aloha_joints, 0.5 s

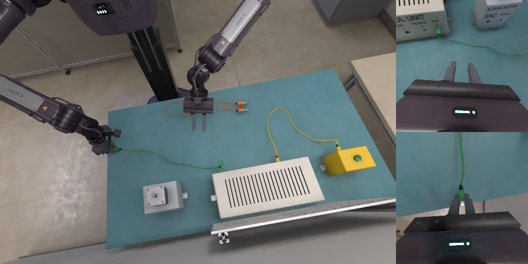R joints 85 40 -118 97 -55 -13 59, 467 -192 75, 11 -1 -99, 99 -6 11, 12. L joints 80 67 -118 122 -19 -39 104, 469 198 146, 59 -16 -79, -26 -97 0, 29. Torso joints 840. Base. Camera 789 204 873, -38 -2 -92, 16 98 -9
[1.389, 1.171, -2.051, 2.138, -0.333, -0.679, 1.810, 0.26, 1.476, 0.692, -2.066, 1.691, -0.964, -0.234, 1.033, 0.11, 0.840, 0.000, 0.000, 0.000]

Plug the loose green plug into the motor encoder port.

[1.364, 1.144, -2.041, 2.150, -0.309, -0.681, 1.875, 0.26, 1.524, 0.772, -2.177, 1.848, -0.577, -0.337, 0.311, 0.00, 0.840, 0.000, 0.000, 0.000]
